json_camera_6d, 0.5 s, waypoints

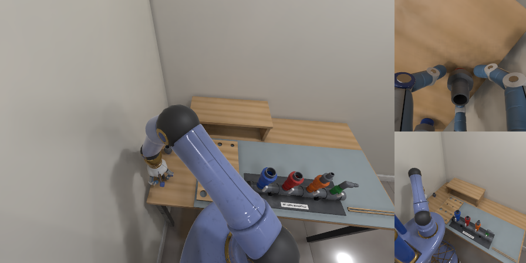R -182 227 862, 0 61 79, -99 -10 7, 48, tips 0 -32 146, 27 16 146, -28 16 147. Base. Camera 843, 0 -62 -79
{"arm": {"position": [-0.182, 0.227, 0.862], "rotation": [-0.121, 0.786, -0.606, -0.993, -0.098, 0.072], "gripper": 0.048, "thumb": [0.000, -0.032, 0.146], "index": [0.027, 0.016, 0.146], "middle": [-0.028, 0.016, 0.147]}, "base": [0.000, 0.000, 0.000]}

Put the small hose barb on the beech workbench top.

{"arm": {"position": [-0.153, 0.175, 0.792], "rotation": [-0.139, 0.781, -0.609, -0.990, -0.113, 0.081], "gripper": 0.048, "thumb": [0.000, -0.032, 0.147], "index": [0.027, 0.015, 0.146], "middle": [-0.027, 0.016, 0.147]}, "base": [0.000, 0.000, 0.000]}
